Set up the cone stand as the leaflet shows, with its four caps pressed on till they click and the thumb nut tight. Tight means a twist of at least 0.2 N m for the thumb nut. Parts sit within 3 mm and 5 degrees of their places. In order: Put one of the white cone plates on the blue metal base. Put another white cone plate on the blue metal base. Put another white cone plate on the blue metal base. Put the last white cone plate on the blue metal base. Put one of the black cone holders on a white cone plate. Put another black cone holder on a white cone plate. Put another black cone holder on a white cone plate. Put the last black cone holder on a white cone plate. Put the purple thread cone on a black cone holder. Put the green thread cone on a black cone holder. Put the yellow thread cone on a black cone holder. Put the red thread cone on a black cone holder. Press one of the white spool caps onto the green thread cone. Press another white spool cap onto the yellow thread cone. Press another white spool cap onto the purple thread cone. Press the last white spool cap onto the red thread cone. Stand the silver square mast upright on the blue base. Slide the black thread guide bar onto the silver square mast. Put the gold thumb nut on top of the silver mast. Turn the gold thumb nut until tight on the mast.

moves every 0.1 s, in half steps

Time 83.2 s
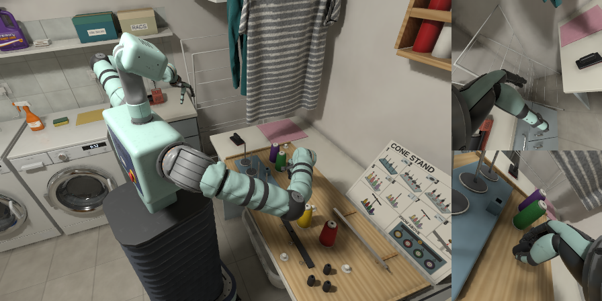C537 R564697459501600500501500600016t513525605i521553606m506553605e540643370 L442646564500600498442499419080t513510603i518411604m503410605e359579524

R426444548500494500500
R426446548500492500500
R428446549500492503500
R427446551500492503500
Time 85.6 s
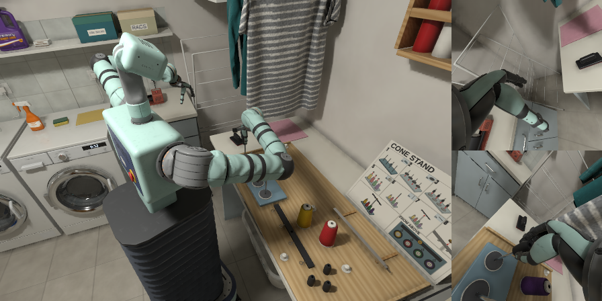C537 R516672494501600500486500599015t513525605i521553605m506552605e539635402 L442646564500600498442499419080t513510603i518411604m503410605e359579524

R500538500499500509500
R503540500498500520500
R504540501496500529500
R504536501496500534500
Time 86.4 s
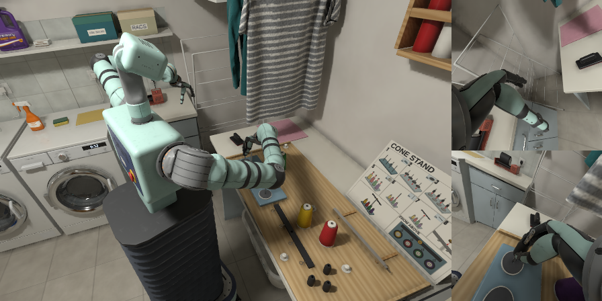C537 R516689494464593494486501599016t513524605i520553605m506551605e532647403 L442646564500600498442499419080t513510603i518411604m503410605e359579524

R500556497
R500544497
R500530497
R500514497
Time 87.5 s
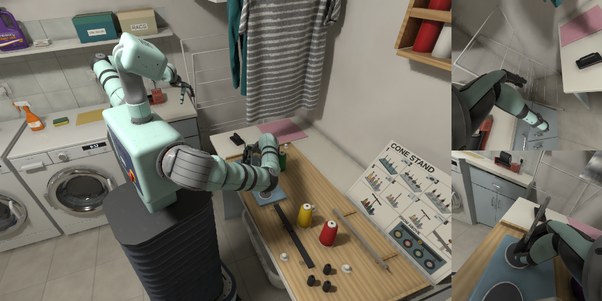C537 R516702494459591494486500599019t514522605i521554605m506553605e528651405 L442646564500600498442499419080t513510603i518411604m503410605e359579524

Rt500498500i500503500m500503500
Rt500494499i500506500m500507500
Rt500493499i500508500m500509500
Rt499495499
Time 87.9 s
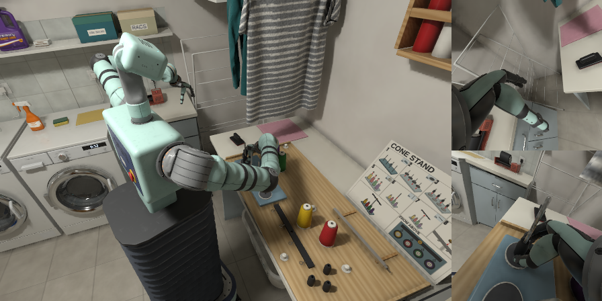C537 R516702494459591494486500599032t513516604i521561605m506561605e528651405 L442646564500600498442499419080t513510603i518411604m503410605e359579524

hold
hold
hold
R500492497
R500472497i499500500
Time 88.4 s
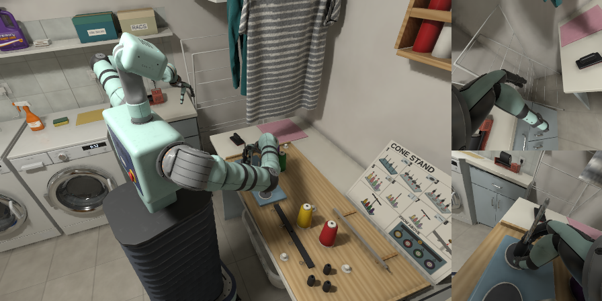C537 R516701494459591494486500599035t513515604i521563605m506563605e528651405 L442646564500600498442499419080t513510603i518411604m503410605e359579524

R500450497
R498436496
R499426494
R502422494
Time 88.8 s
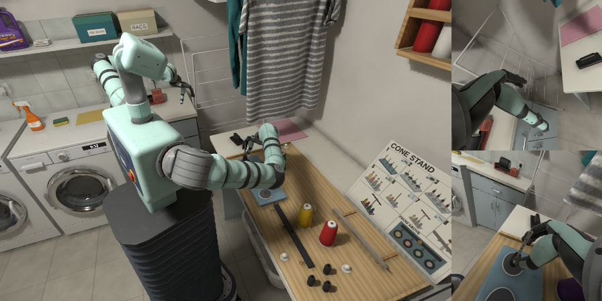C537 R516686494460591494486500599036t513515604i520563605m506563605e533646403 L442646564500600498442499419080t513510603i518411604m503410605e359579524

R499420494499500502500
R497410493
R501400488
R505402472500504500500
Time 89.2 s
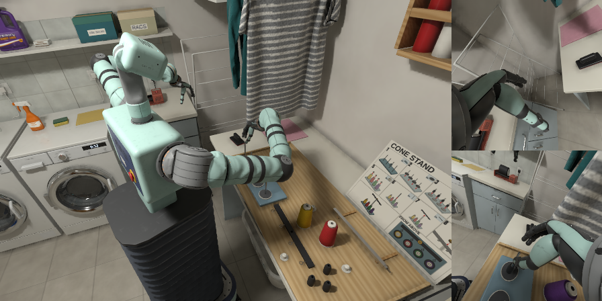C537 R516666492460591494486501599036t513515604i520563605m506563605e538636402 L442646564500600498442499419080t513510603i518411604m503410605e359579524

R508414451498508499500
R514438426497514498500
R518462407496518495500
R520486396496520495500
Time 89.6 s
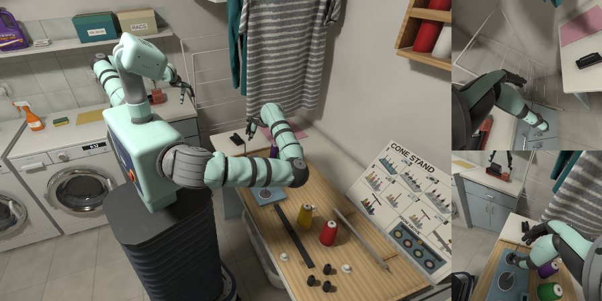C537 R519655476463593497499502600036t513515604i520563605m506563605e546628386 L442646564500600498442499419080t513510603i518411604m503410605e359579524

R522504393495522497500
R522516393493522495500
R521522395495524494500
R522526397495526494500
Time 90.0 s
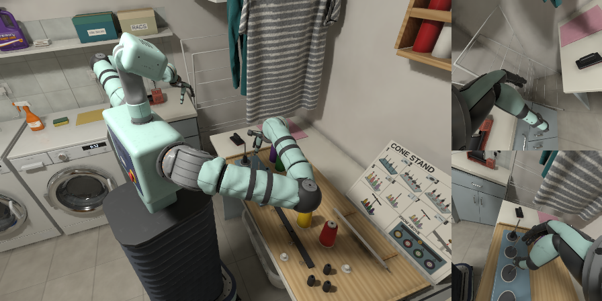C537 R524659453467594501518505598036t513515604i520563605m506563605e546625361 L442646564500600498442499419080t513510603i518411604m503410605e359579524

R525530400493526493500
R528530402493528493500
R529530401493528493500
R530530403493528493500
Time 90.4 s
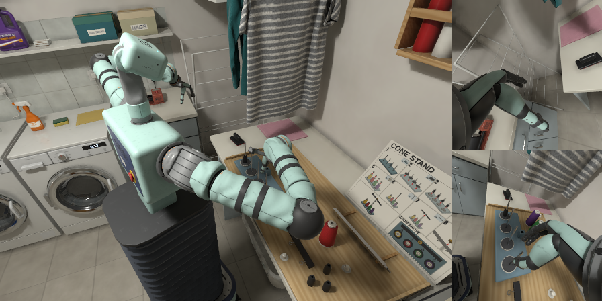C537 R530666432473596504539507592036t513515604i520563605m506563605e539619338 L442646564500600498442499419080t513510603i518411604m503410605e359579524

R531532404494530491500
R533530406494530491500
R532528407491530491500
R535528410491530491500
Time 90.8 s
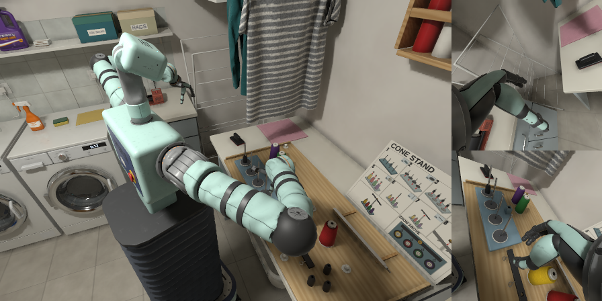C537 R538673412481598505560508580036t513515604i520563605m506563605e528607322 L442646564500600498442499419080t513510603i518411604m503410605e359579525

R540530413494530491500
R546530412494530491500
R548530412494528491500
R547530413494528491500
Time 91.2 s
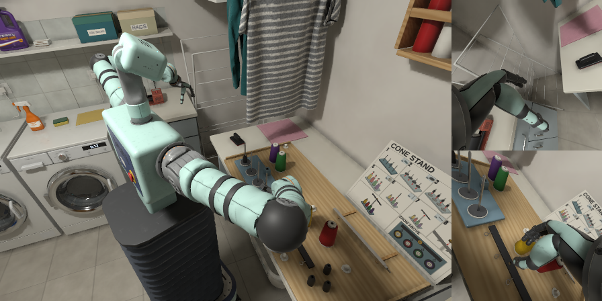C537 R548680393488599505576506564036t513515604i520563605m506563605e521594317 L442646564500600498442499419080t513510603i518411604m503410605e359579525

R546528415494528491500
R549526414494526491500
R552526417493524493500
R552530417495524494500
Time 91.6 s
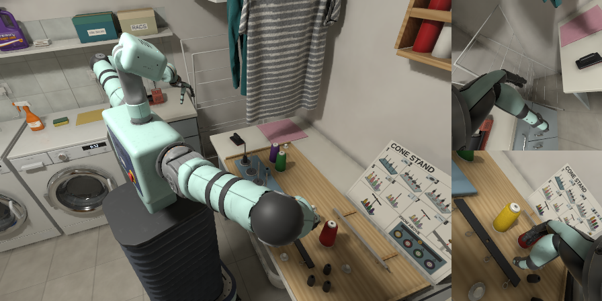C537 R560687374494600502588504548036t513515604i520563605m506563605e518589317 L442646564500600498442499419080t513510603i518411604m503410605e359579525

R551532416496524492500
R551530418496522492500
R551526426495518494500
R540520440496514495500
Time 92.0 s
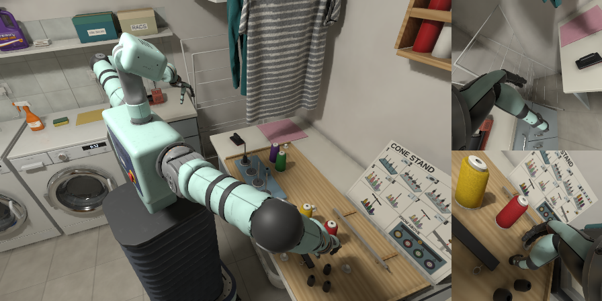C537 R570693359498600501594502535036t513515604i520563605m506563605e518592316 L442646564500600499442499419080t513510603i518411604m503410605e359579525

R527514458498510496500
R514508480
hold
hold
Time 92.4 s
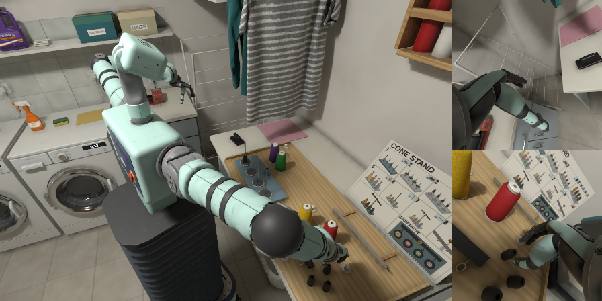C537 R574696353500600500595500531036t513515604i520563605m506563605e518594315 L442646564500600499442499419080t513510603i518411604m503410605e359579525

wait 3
R499496502
hold
hold
R497500500
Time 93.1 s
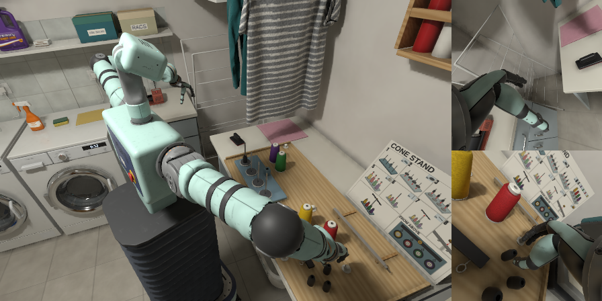C537 R574696354500600500595500531036t513515604i520563605m506563605e518594315 L442646564500600499442499419080t513510603i518411604m503410605e359579525

R497514500
R496530499
R497540498
R498544499
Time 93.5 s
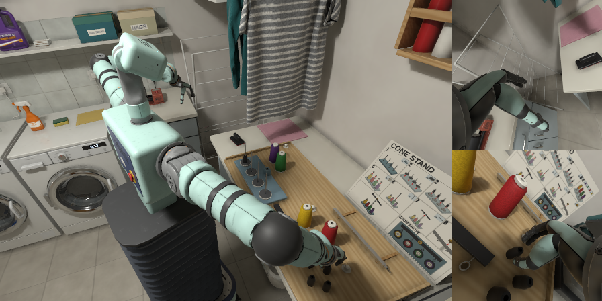C537 R573701354500600500595500531036t513515604i520563605m506563605e519601314 L442646564500600498442499419080t513510603i518411604m503410605e359579525

R500536500
R499524502
R497510500
hold
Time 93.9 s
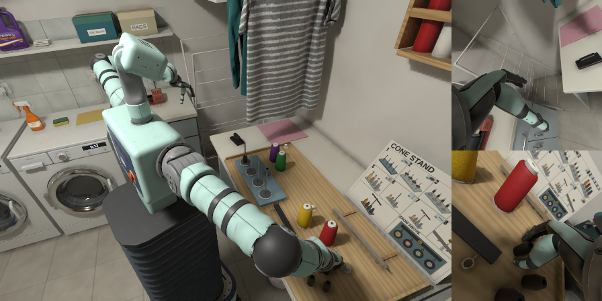C537 R573709354500600500595500531036t513515604i520563605m506563605e519608313 L442646564500600499442499419080t513510603i518411604m503410605e359579525

hold
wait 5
Rt500505500i500495500m500495500
hold
Ri500495500m500495500
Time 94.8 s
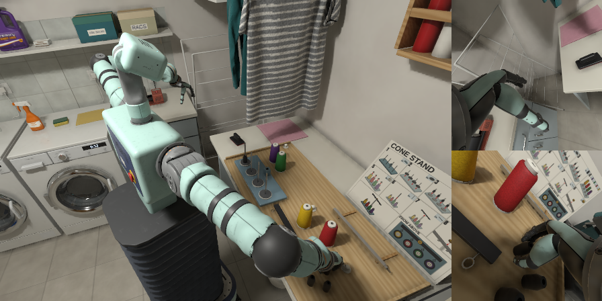C537 R573709354500600500595500531031t513517604i520561605m506561605e519608313 L442646564500600499442499419080t513510603i518411604m503410605e359579525

Rt500504500i500495500m500495500
Ri500495500m500495500
Rt500503500i500495500m500495500
Rt500503500i500494500m500495500
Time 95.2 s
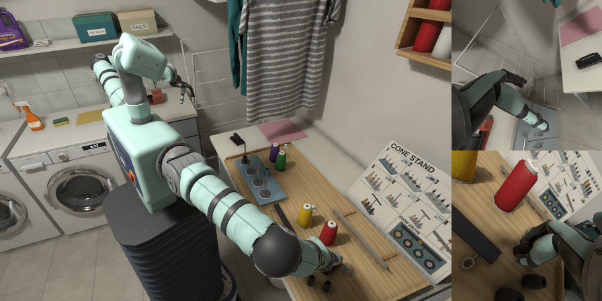C537 R573709354500600500595500531020t513522604i520554606m506554605e519608313 L442646564500600499442499419080t513510603i518411604m503410605e359579525

Rt500504500i500494500m500495500
Rt500499500i500496500m499500500
Rt500504499i500498499m499499499
Rt501509498i499497498m500497498
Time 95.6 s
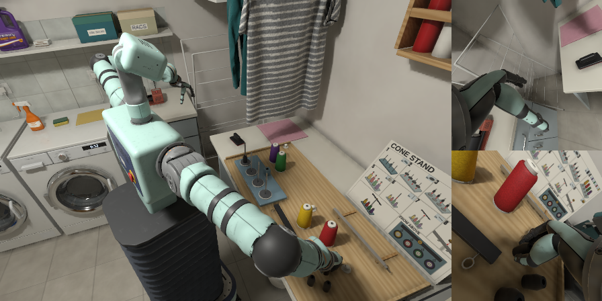C537 R573709354500600500595500531018t513521604i520551606m505552605e519608313 L442646564500600499442499419080t513510603i518411604m503410605e359579525

Rt501509498i500498499m500497499
Rt501507499
R500492500i500497499
R499482502m500496499
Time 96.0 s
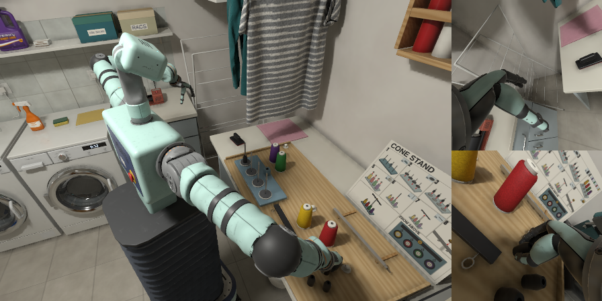C537 R573708354500600500595500531016t513523604i520551606m505552605e519607313 L442646564500600499442499419080t513510603i518411604m503410605e359579525

R498462503i499496499
R495440507
R493424517
R491414533t501508498
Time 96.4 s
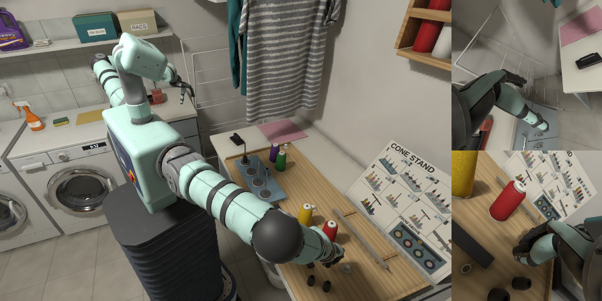C537 R573696356500600500595500531016t513522605i520551606m506552605e518595315 L442646564500600499442499419080t513510603i518411604m503410605e359579525

R488416551500500500500
R484426567t501509498
R483440579
R484456587m500496498
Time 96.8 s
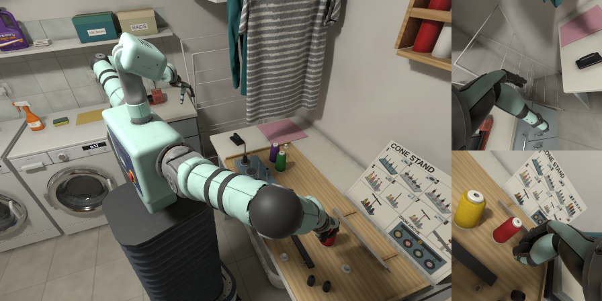C537 R570681370500600499595500531016t513523604i520551606m506552605e518586318 L442646564500600499442499419080t513510603i518411604m503410605e359579525

R484470592
R481478592
R480480594
R476480596
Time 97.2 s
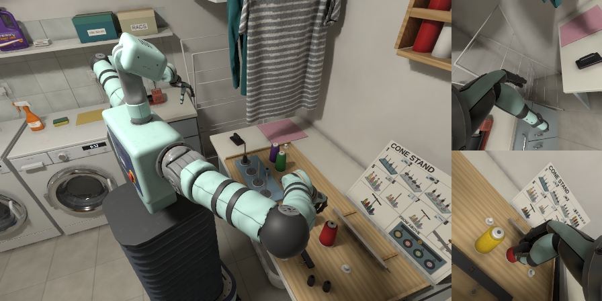C537 R566675391500600499595500531016t513523604i520551606m506552605e523602318 L442646564500600499442499419080t513510603i518411604m503410605e359579525

R473482596
R469482596
R464482592
R457484587
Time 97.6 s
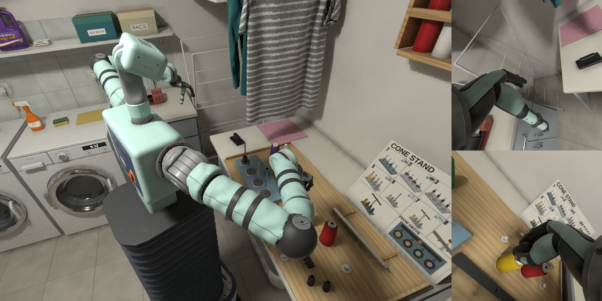C537 R560672410500600499595500531016t513523604i520551606m506552605e533621330 L442646564500600499442499419080t513510603i518411604m503410605e359579525

R451484586
R446482582
R444480578
R441480576
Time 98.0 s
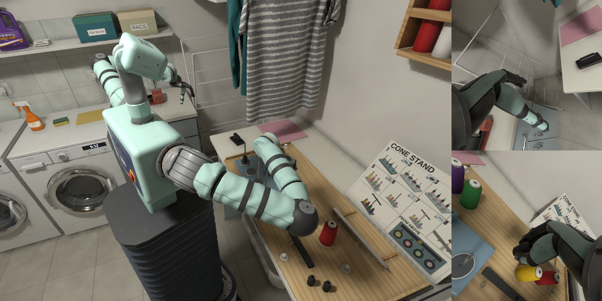C537 R548669431500600499595500531016t513523604i520551606m506552605e542631350 L442646564500600499442499419080t513510603i518411604m503410605e359579524

R439484575
R438486576
R438490576
R439494572
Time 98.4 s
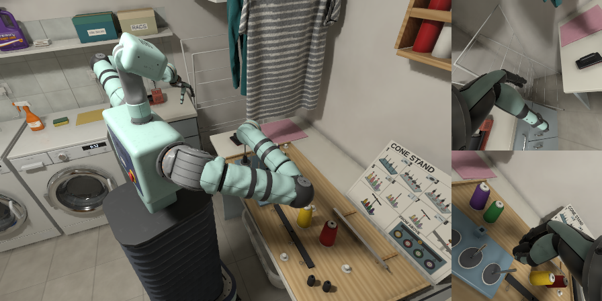C537 R536666447500600499595500531016t513523604i520551606m506552605e545632374 L442646564500600499442499419080t513510603i518411604m503410605e359579524

R448500559
R465512539
R482514519
R495506504
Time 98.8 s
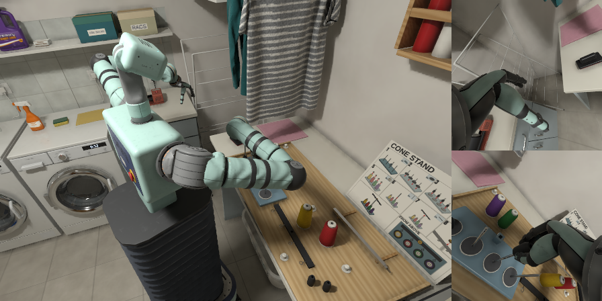C537 R527668459500600499595500531016t513523604i520551606m506552605e544632387 L442646565500600498442499419080t513510603i518411604m503410605e359579524

hold
hold
hold
hold
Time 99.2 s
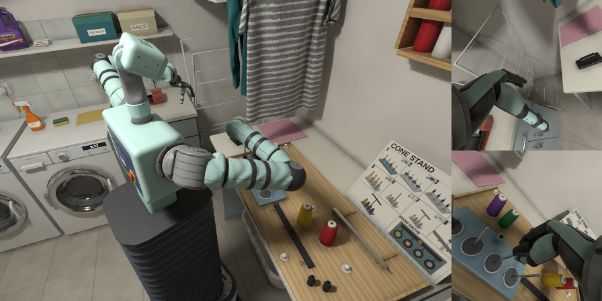C537 R527669459500600499595500531016t513523604i520551606m506552605e544632387 L442646564500600498442499419080t513510603i518411604m503410605e359579524

hold
R499498494
R499498494
hold
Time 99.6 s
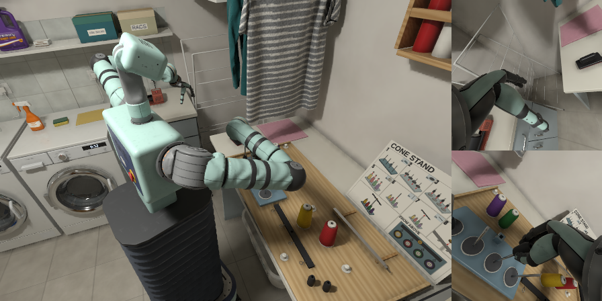C537 R527669459500600499595500531016t513523604i520551606m506552605e544632387 L442646564500600498442499419080t513510603i518411604m503410605e359579524

hold
hold
R501498496
R500500493
hold
